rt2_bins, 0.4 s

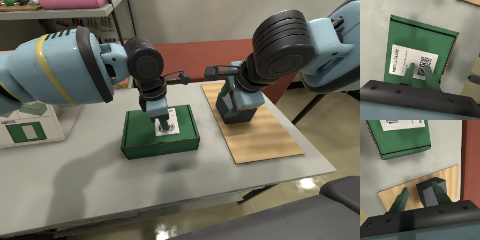R 483 -220 150, 41 -2 -91, 91 -5 41, 60. L 503 -31 94, 3 -13 -99, -100 5 -3, 28. Base. Head -13 48. Camera 218 -18 418, 65 -15 -75, -22 -98 0

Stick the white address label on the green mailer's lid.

0 129 126 129 128 129 128 116 127 128 119 128 128 128 191 128 128 128 128 128
